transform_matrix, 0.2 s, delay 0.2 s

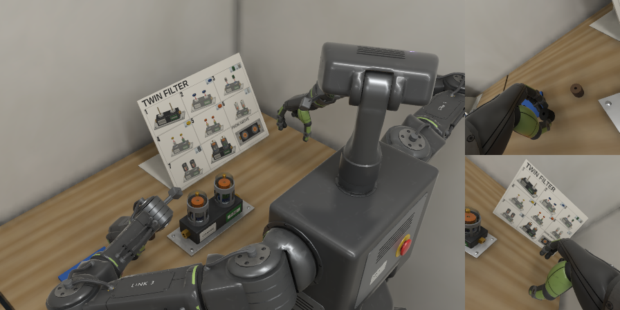R 407 -361 1023, 0 1 -100, 100 -2 0, 67, tips 15 6 125, 24 88 126, 6 88 125, -10 40 66, -21 39 59. L 506 157 876, 1 0 -100, -98 -20 -1, 21, tips 15 -29 124, 24 -65 125, 6 -65 125, -10 -42 56, -22 -42 51. Base. Camera -261 610 1862, 53 -57 -62, -73 -68 1
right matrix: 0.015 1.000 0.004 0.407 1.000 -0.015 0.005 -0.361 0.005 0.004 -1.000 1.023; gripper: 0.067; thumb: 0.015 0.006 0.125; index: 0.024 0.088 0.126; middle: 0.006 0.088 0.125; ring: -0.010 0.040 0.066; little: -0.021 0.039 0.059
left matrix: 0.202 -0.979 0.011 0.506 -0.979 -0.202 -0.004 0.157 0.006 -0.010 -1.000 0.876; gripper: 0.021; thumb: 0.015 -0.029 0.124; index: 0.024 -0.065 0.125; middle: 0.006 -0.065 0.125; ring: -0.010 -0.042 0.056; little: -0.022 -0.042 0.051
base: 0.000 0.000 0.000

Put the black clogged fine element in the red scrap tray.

right matrix: 0.016 1.000 0.005 0.406 1.000 -0.016 0.005 -0.361 0.005 0.005 -1.000 1.023; middle: 0.006 0.089 0.125; little: -0.020 0.039 0.059
left matrix: 0.281 -0.960 0.010 0.419 -0.960 -0.281 0.003 0.207 0.000 -0.010 -1.000 0.886; gripper: 0.006; thumb: 0.016 -0.040 0.121; index: 0.023 -0.060 0.124; middle: 0.006 -0.059 0.123; ring: -0.010 -0.043 0.055; little: -0.021 -0.041 0.052
